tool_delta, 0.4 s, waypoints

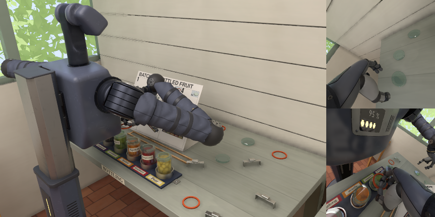R -167 571 1141, -7 98 -19, -93 1 37, 0, tips 18 38 106, 21 53 109, 6 45 63, -11 43 56, -22 42 51. L -410 608 1596, 0 100 0, -36 0 -93, 67, tips 15 -6 124, 24 -87 125, 7 -87 125, -10 -40 66, -21 -39 60. Base. Camera 700, -2 40 92, 100 6 0

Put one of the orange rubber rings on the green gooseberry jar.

R495538520502499492500t502512494i500489492m500499501r500500500l501500501 L500501500500500500501t500500500i500500500m500500500l500500500 B500500500
